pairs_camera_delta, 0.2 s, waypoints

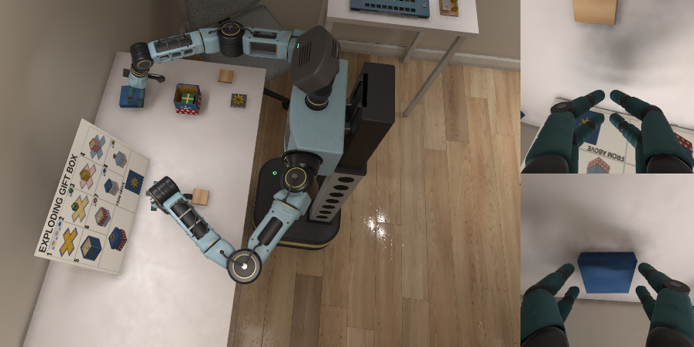R -472 -312 1478, -36 35 87, 2 93 -37, 86, tips 19 -52 132, 19 50 133, -19 50 133, -19 -50 133. L -334 80 1300, -29 13 95, -6 99 -16, 6, tips 19 11 131, 19 -11 131, -19 -12 131, -19 11 131. Base. Camera 2118, 2 -37 -93

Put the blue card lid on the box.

R: position x=-4 y=+6 z=+13 rotation rx=+0.1 ry=+0.0 rz=-0.1 grip=+11 thumb thumb_x=+0 thumb_y=-5 thumb_z=-1 index index_x=+0 index_y=+7 index_z=-2 middle middle_x=+0 middle_y=+7 middle_z=-2 ring ring_x=+0 ring_y=-7 ring_z=-2 | L: position x=+0 y=+0 z=+0 grip=+1 thumb thumb_x=+0 thumb_y=+0 thumb_z=+0 index index_x=+0 index_y=+0 index_z=+0 middle middle_x=+0 middle_y=+1 middle_z=+0 ring ring_x=+0 ring_y=+0 ring_z=+0 | base forward=+0 left=+0 turn_left=+0.0
